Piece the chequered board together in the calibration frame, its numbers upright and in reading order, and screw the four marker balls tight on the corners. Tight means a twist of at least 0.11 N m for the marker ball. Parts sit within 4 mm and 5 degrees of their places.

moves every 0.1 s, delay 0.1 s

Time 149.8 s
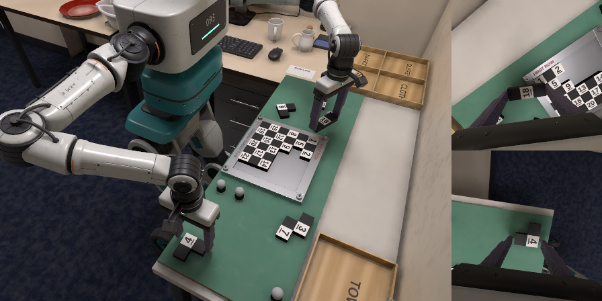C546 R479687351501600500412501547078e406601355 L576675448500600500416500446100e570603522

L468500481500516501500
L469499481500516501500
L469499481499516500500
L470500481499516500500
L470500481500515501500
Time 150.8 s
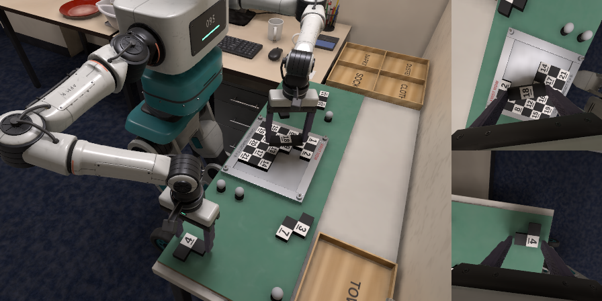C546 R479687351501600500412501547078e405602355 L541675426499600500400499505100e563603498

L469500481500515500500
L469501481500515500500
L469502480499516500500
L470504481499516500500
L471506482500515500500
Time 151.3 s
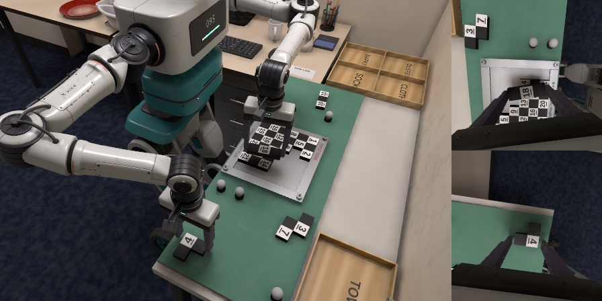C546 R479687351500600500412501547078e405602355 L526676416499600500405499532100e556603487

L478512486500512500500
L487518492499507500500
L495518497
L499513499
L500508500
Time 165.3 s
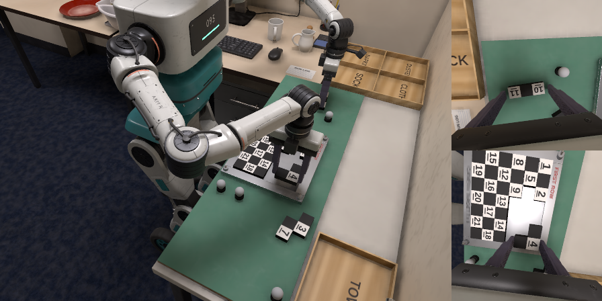C546 R542683398499600501588501453067e479618361 L592688501500600498463498407112e562606569

R500502500
hold
hold
hold
R500502499
R500504499
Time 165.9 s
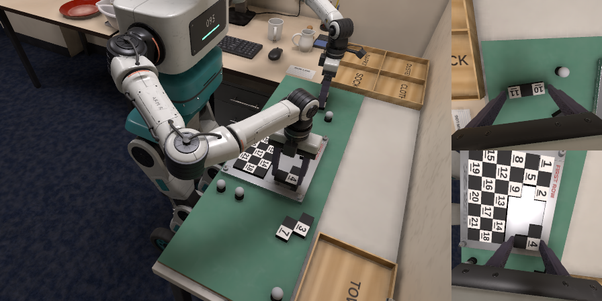C546 R542685398499600501588501453067e479618361 L592688501500600498463498407112e562606569

R499506499500499500500
R500506499
R500505499
R500505500
R500504499
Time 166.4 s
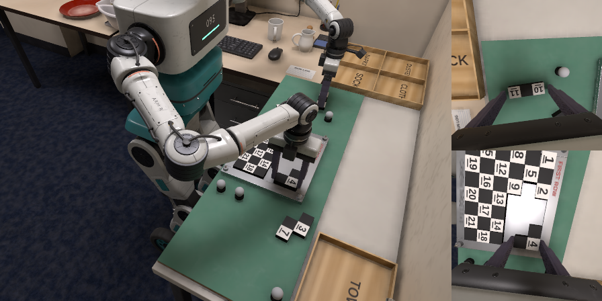C546 R542687398499600501589501453067e478619361 L592688501500600498463498407112e562606569

R501502498
R501501498
R501501499
hold
hold
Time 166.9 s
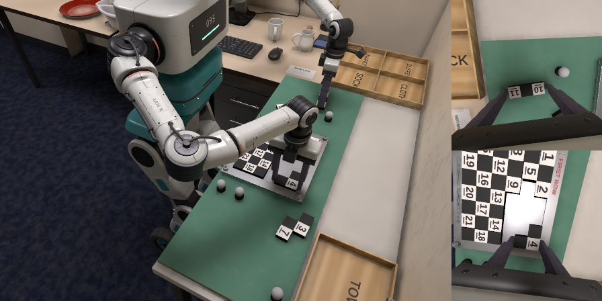C546 R543689397499600501589501454067e478620361 L592688501500600498463498407112e562606569

R500500500
hold
hold
R500500500500500500514
R500500499500500500511
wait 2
R500500500
hold
R500498501
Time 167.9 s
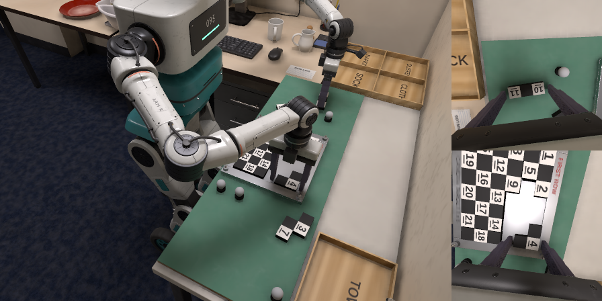C546 R543689397499600501589501453078e478620361 L592688501500600498463498407112e562606569

R500490500
R500482497
R500476487500501500500
R500476476500502501500
R501485466501503500500
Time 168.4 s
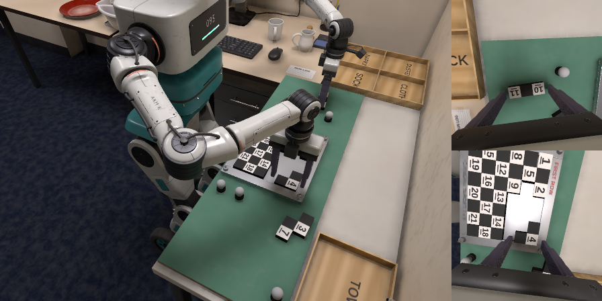C546 R543682395499600500588501453078e477617360 L592688501500600498463498407112e562606569

R501495460501503500500
R501499457500503500500
R501500458499503500500
R501503459499503500500
R501508461500503500500
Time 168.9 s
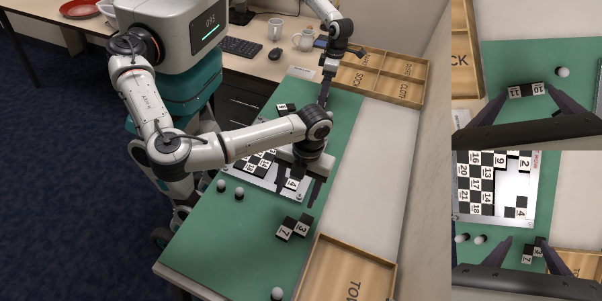C546 R543678371499600501585502448078e471613356 L592688501500600498463498407112e562606569

R501516474
R500522487
R500519496
R500513500
R500507501
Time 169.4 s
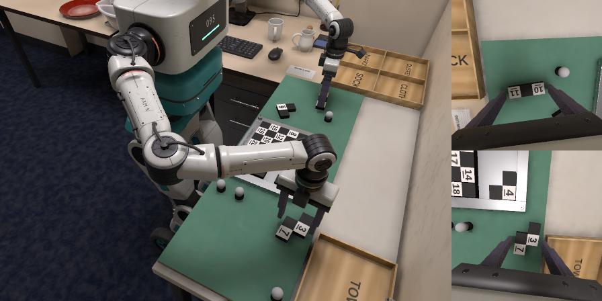C546 R544686361499600502584502446078e470617356 L592688501500600498463498407112e562606569

hold
hold
hold
R500501500
R500504501
R500506501
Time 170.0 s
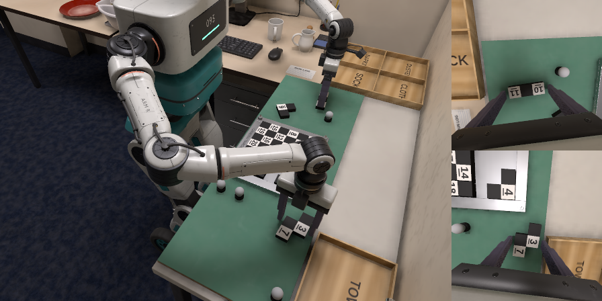C546 R544688361499600501584502446078e470617356 L592688501500600498463498407112e562606569

R501506501
R500505500
R500504500
R500503500
hold
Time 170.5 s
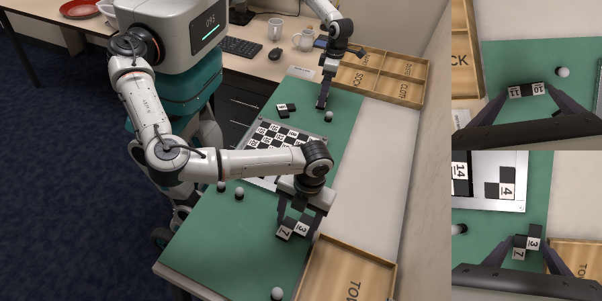C546 R544691362499600501584502446078e470618356 L592688501500600498463498407112e562606569

hold
hold
R500499500499501500484
hold
R500500500500500500500
hold
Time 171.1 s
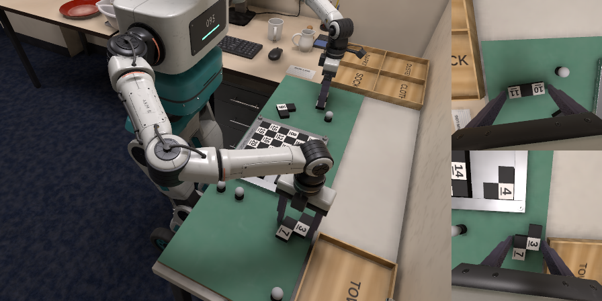C546 R544691362499600501584501445067e470618356 L592688501500600498463498407112e562606569

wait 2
R500500500500500500494
hold
R500496500
R500489500
R500480502
R500472507
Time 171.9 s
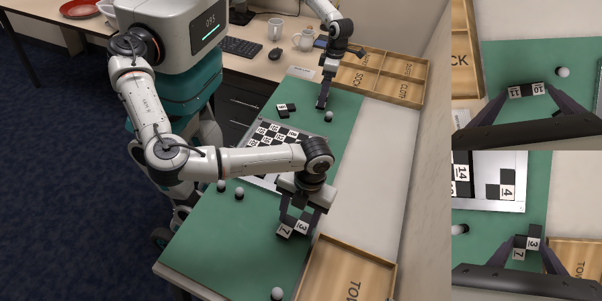C546 R544686362499600501584501445067e470616356 L592688501500600498463498407112e562606569

R502471515500499500500
R503479525
R504488531500498500500
R504495534
R504498535501498501500
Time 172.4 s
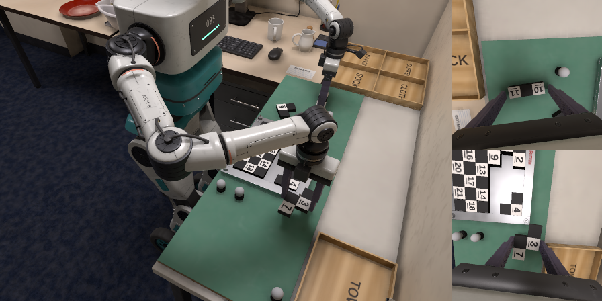C546 R545676376499600500585501447067e473613357 L592688501500600498463498407112e562606569

R505500536501498501500
R505500536500498500500e514499508
R504500536
R505499536501499500500
R505501536501498500500
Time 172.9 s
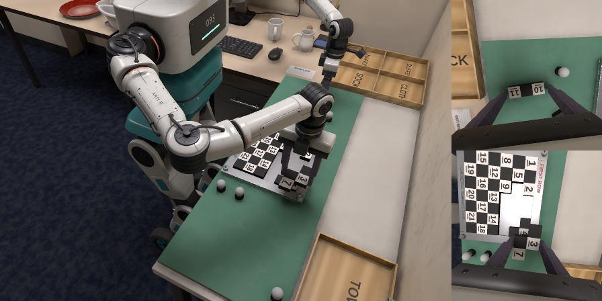C546 R548676396499600501587501450067e482614362 L592688501500600498463498407112e562606569

R504502535
R504503535500498500500
R504508529
R503515518
R501517508
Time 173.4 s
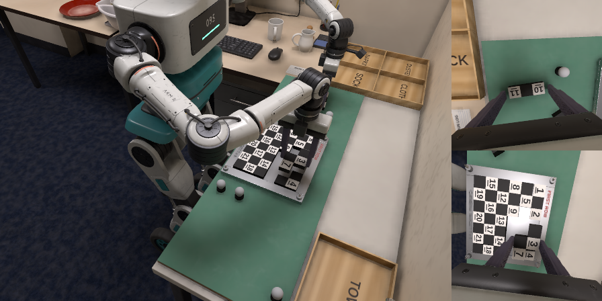C546 R550680412498600500588502452067e490616369 L592688501500600498463498407112e562606569

R500514503
R501509501
hold
hold
hold
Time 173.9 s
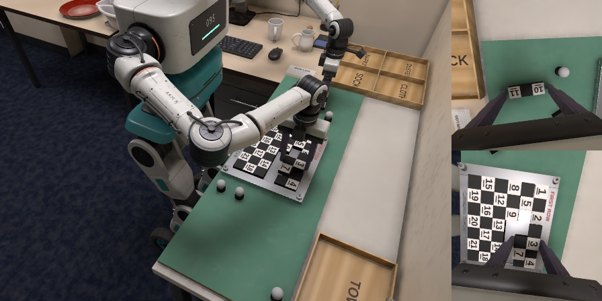C546 R550684413499600501588502452067e490619370 L592688501500600498463498407112e562606569

R499500500500499500500
R499501500
R500503499
R500504499
R500504500
R500505500
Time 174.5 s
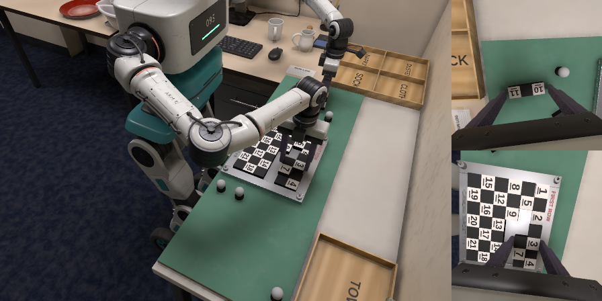C546 R550686412499600501588502453067e490619370 L592688501500600498463498407112e562606569

R500505500
R500505500
R501504500
R501502499
R501501499
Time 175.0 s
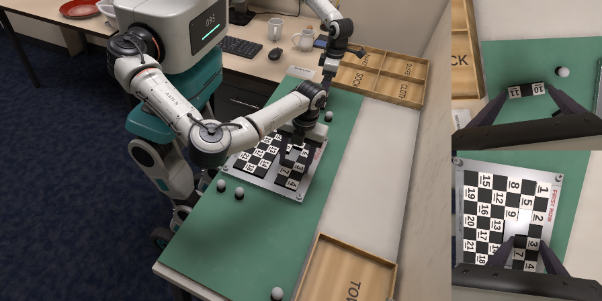C546 R550688412499600501588502453067e490620370 L592688501500600498463498407112e562606569

R501501499
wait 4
R500500500500500500514
R500500499500500500509
hold
hold
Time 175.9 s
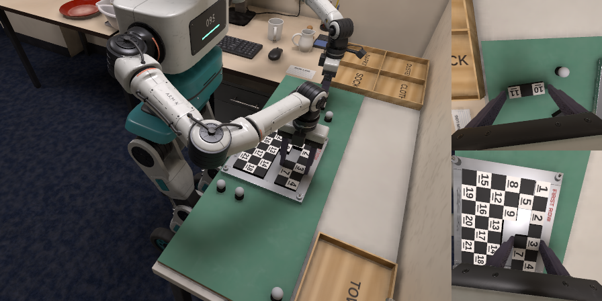C546 R550689412499600501588502453067e490620370 L592688501500600498463498407112e562606569

hold
hold
R500495501
R500487501
R499478496500501500500
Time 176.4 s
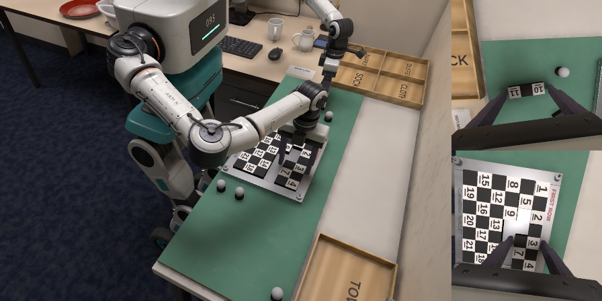C546 R550686412499600501588502453076e490619370 L592688501500600498463498407112e562606569

R497471489500503500500
R494472480500506500500
R492479469500509500500
R490487462500511500500
R490493460500511500500
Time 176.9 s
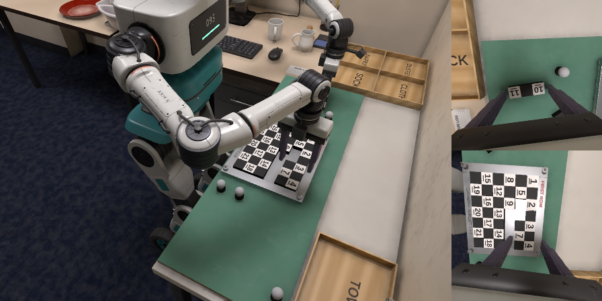C546 R547674399499600501581501442076e482613362 L592688501500600498463498407112e562606569

R490497460500511501500
R490498460500511501500
R490499460500511500500
R489501461500512500500
R489501461500512500500
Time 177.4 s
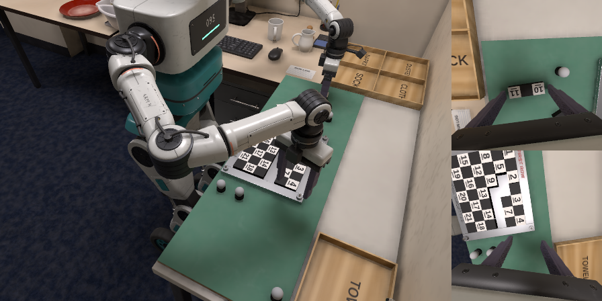C546 R541673377499600502567502426076e471612355 L592688501500600498463498407112e562606569

R490499460499511500500
R490499460499511500500
R490499460500512500500
R490500460500512500500
R490501460499511500500
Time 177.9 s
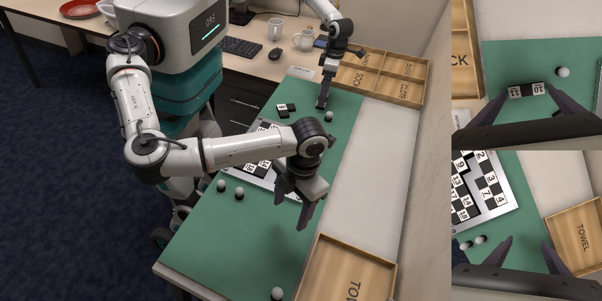C546 R536672355500600502548502413076e462611352 L592688501500600498463498407112e562606569

R490501461499511500500
R489501461499511500500
R489501460500511500500
R490500460500512500500
R491501460499512500500
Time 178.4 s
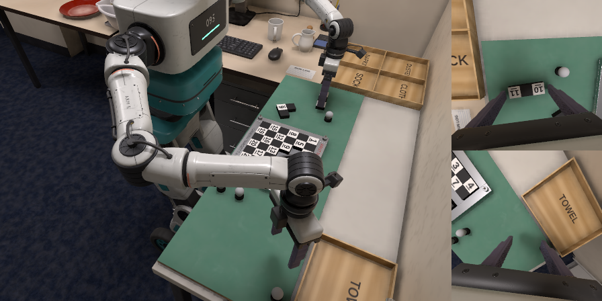C546 R530673335500600502530502405076e458610351 L592688501500600498463498407112e562606569

R490503461499511500500
R491508466499509500500
R494513475499507500500
R496516486499504500500
R499514494
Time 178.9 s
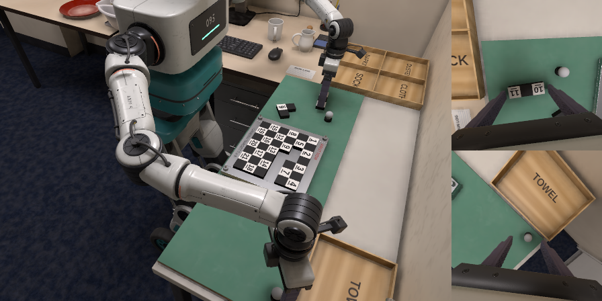C546 R526677318500600502513502401076e460610351 L592688501500600498463498407112e562606569

R500509499
R500504500
hold
hold
hold
L500501500
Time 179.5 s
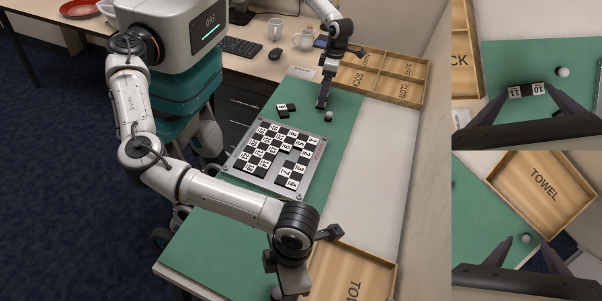C546 R526680317500600501513501401076e460612351 L592688501500600498463498407112e562606569

L500504500
L500506501501500500500
L500506501
L500505500
L499504499
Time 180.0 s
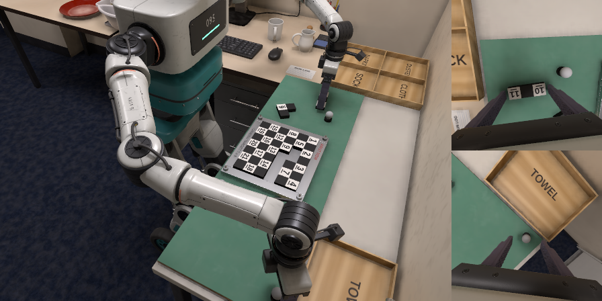C546 R526680317500600501513501401076e460612351 L592690501500600499463499407112e562607568

hold
L500501500
hold
hold
hold
L500500500500500500482
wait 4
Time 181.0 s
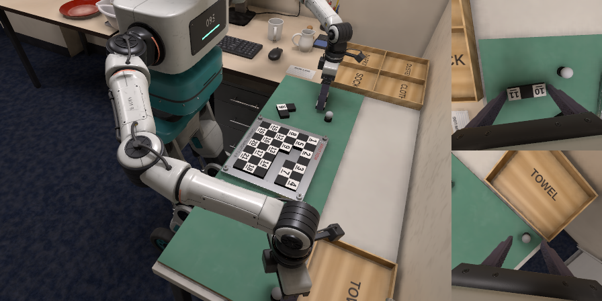C546 R526680317500600501513501401076e460612351 L592691501500600499463499407102e563607568

hold
hold
hold
L500495500
L500488500
L498480497500502500500
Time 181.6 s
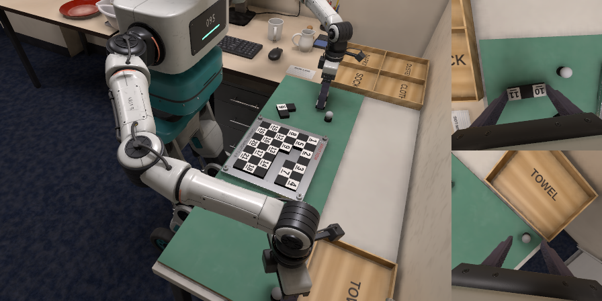C546 R526680317500600501513501401076e460612351 L592690501500600499463499407100e562607568

L496474493500507500500
L496479492500508500500
L497490496
L499498499500501500500
hold
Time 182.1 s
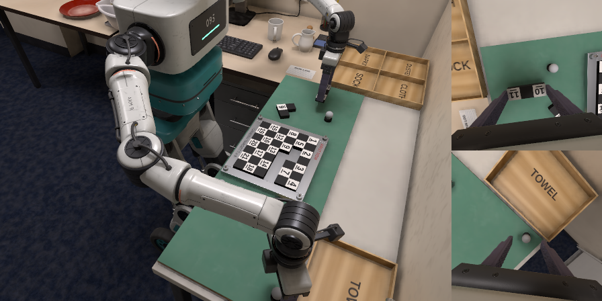C546 R526680317500600501513501401076e460612351 L590680498500600499455499411100e563604568

hold
L495496493500508500500
L491492485500516500500
R500501500 L489492482500518500500e506494487
L489494482500518500500
L489496483500518500500
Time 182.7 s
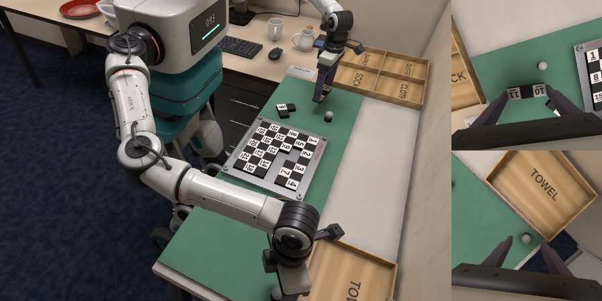C546 R526680317500600501513501401076e460612351 L587678493500600499439499421100e565603564

L489498483500518500500
L489498483500518500500
L489498483500518500500
L489498483500518501500
L489499483500518501500
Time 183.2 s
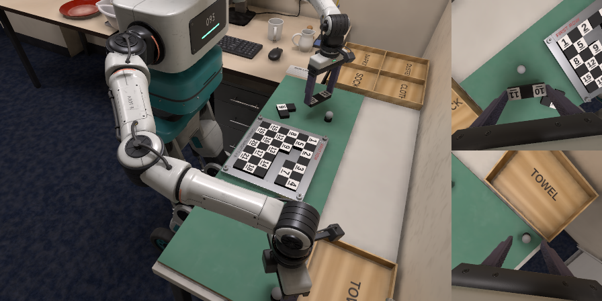C546 R526681317500600501513501401076e460612352 L581676483500600500415499447100e567602557

L489499483500518500500
L489500483500518500500
L489500483499518500500
L489500483499518500500
L489500483500518500500
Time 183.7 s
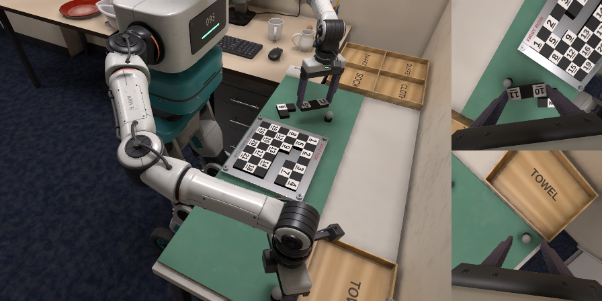C546 R526681317500600501513501401076e460612352 L574676473499600500402499483100e570602546

L489500483500518500500
L489500483500518500500e503496482
L489500483500518500500
L489499483500518500500
L490500483499518500500
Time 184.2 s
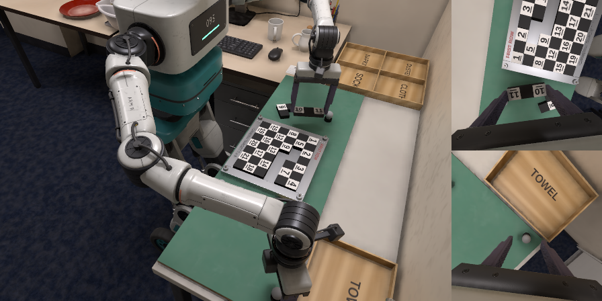C546 R526681317500600501513501401076e460612351 L569676464499600500401499514100e571602538

L489500483499518500500
L489500482500518500500
L489500482500518500500
L489500483500518500500
L489499483500518500500
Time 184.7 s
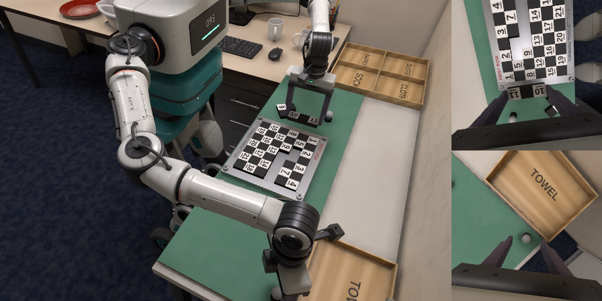C546 R526681317500600501513501401076e460612351 L563676454499600501412499548100e571602528

L490499483500518500500
L489500483499518500500
L489500483499517500500
L489499483500518500500
L489500483500518500500
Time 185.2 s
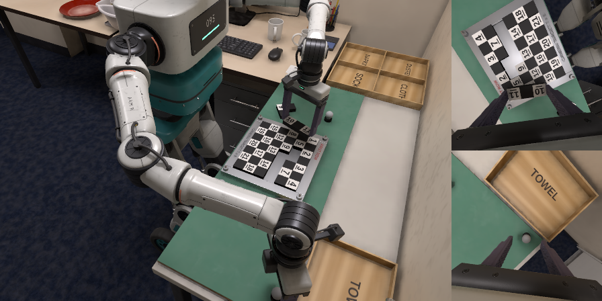C546 R526681317500600501513501401076e460612351 L556676444499600501436499577100e569602516

L489500483500518500500
L490500483499518500500
L489500482499518500500
L489500482500518500500
L489500483500518499500
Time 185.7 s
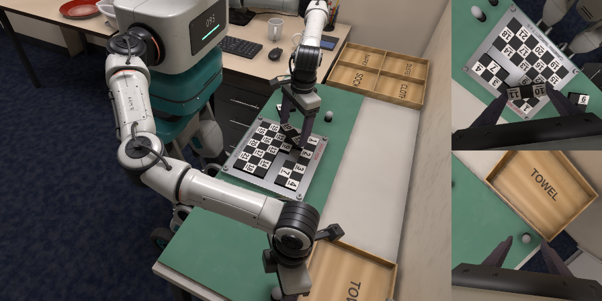C546 R526681317500600501513501401076e460612351 L550676434499600501467499594100e566603506

L489500483500518499500
L490500483500518500500
L489500483499518500500
L489501483499518500500
L489502483500518500500
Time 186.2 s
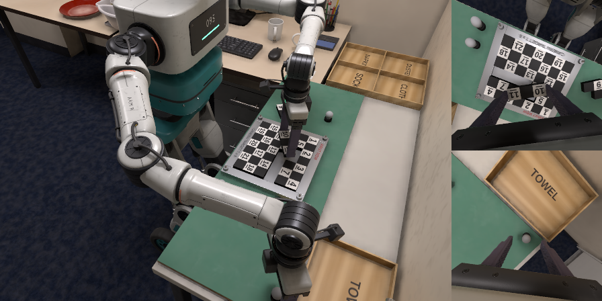C546 R526681317500600501513501401076e460612351 L544676424500600501502499600100e562603496

L489503483500518500500
L489503483500518500500
L489503483500518500500
L489505483499517500500
L492510487499513500500
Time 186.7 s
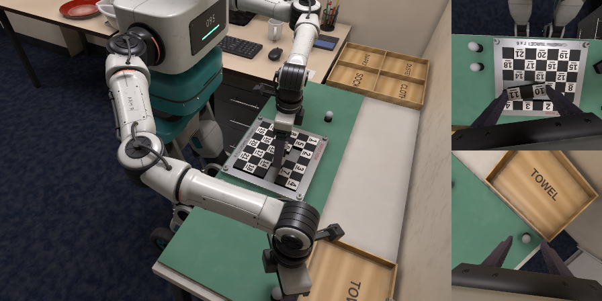C546 R526681317500600501513501401076e460612351 L538678415500600501536499593100e556605487

L495514491499508500500
L498514496500504500500
L499512499
L500507500
hold
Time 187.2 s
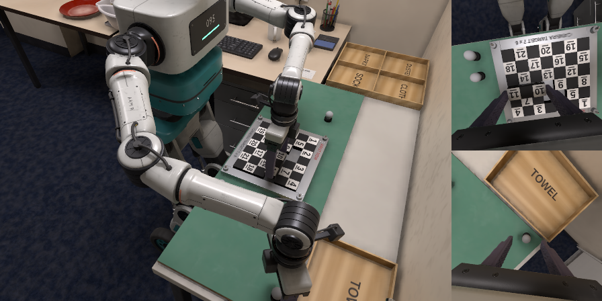C546 R526681317500600501513501401076e460612351 L536684412500600501546499589100e554608484

hold
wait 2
L500501500
L500502500
L500504500
L500504500
